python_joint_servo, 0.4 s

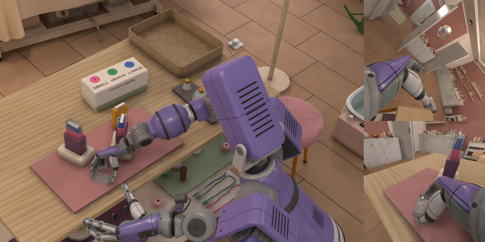R joints 75 53 -71 86 52 -28 65, 598 -216 31, 11 51 -86, 98 -21 0, 38, tips 15 9 124, 15 80 125, 6 44 72, -10 40 64. L joints 67 79 22 136 71 -87 141, 417 310 587, 82 -57 -7, -53 -80 26, 96, tips 15 12 123, 21 -106 124, 4 -106 125, -13 -107 122. Torso joints 430. Base. Camera 163 1115 1697, 9 -71 -70, -98 -18 6
right.servo_j([1.301, 0.933, -1.235, 1.505, 0.910, -0.491, 1.131])
right.gripper.move(0.038)
right.move_thumb(0.015, 0.009, 0.124)
right.move_index(0.015, 0.080, 0.125)
right.move_middle(0.006, 0.044, 0.072)
right.move_ring(-0.010, 0.040, 0.064)
left.servo_j([1.164, 1.373, 0.377, 2.371, 1.240, -1.515, 2.464])
left.gripper.move(0.096)
left.move_thumb(0.015, 0.012, 0.123)
left.move_index(0.021, -0.106, 0.124)
left.move_middle(0.004, -0.106, 0.125)
left.move_ring(-0.013, -0.107, 0.122)
torso.move(0.430)
base.move(0.000, 0.000, 0.000)

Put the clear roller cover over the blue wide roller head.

right.servo_j([1.350, 0.979, -1.214, 1.590, 0.943, -0.576, 1.125])
right.gripper.move(0.023)
right.move_thumb(0.015, 0.025, 0.123)
right.move_index(0.016, 0.065, 0.123)
right.move_middle(0.006, 0.044, 0.068)
right.move_ring(-0.010, 0.040, 0.060)
left.servo_j([1.164, 1.372, 0.378, 2.372, 1.240, -1.516, 2.463])
